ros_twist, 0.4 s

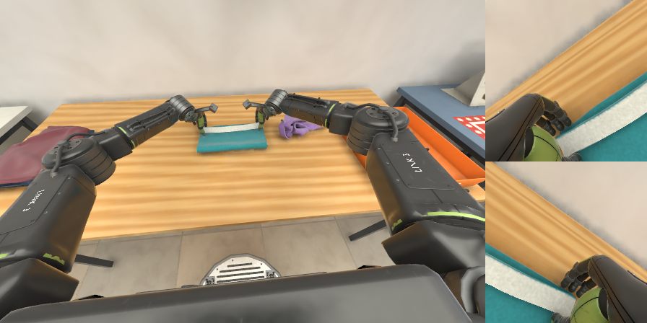R 702 -139 29, 6 9 -99, 100 -1 6, 39, tips 15 21 124, 21 75 125, 4 76 125, -13 73 122, -27 75 109. L 694 121 27, 5 -8 -100, -100 1 -5, 42, tips 15 -18 124, 21 -75 126, 4 -75 125, -13 -74 122, -27 -75 109. Base. Head -5 52. Camera 99 -7 526, 61 -5 -79, -9 -100 0

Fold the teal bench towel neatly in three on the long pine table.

right_twist: {linear: {x: 0.001, y: 0.000, z: 0.001}, angular: {x: 0.00, y: 0.00, z: 0.00}}
right_gripper: {position: 0.025}
right_thumb: {thumb_x: 0.001, thumb_y: 0.030, thumb_z: -0.006}
right_index: {index_x: 0.000, index_y: -0.019, index_z: -0.002}
right_middle: {middle_x: 0.000, middle_y: -0.011, middle_z: -0.002}
right_ring: {ring_x: 0.000, ring_y: -0.009, ring_z: 0.000}
right_little: {little_x: 0.000, little_y: -0.004, little_z: 0.000}
left_twist: {linear: {x: 0.002, y: 0.000, z: 0.000}, angular: {x: 0.00, y: 0.00, z: 0.00}}
left_gripper: {position: 0.023}
left_thumb: {thumb_x: 0.003, thumb_y: -0.033, thumb_z: -0.007}
left_index: {index_x: 0.000, index_y: 0.020, index_z: -0.003}
left_middle: {middle_x: 0.000, middle_y: 0.012, middle_z: -0.002}
left_ring: {ring_x: 0.000, ring_y: 0.010, ring_z: 0.000}
left_little: {little_x: 0.000, little_y: 0.013, little_z: 0.000}
cmd_vel: {linear: {x: 0.000, y: 0.000}, angular: {z: 0.000}}
head: {pan: 0.00, tilt: 0.00}
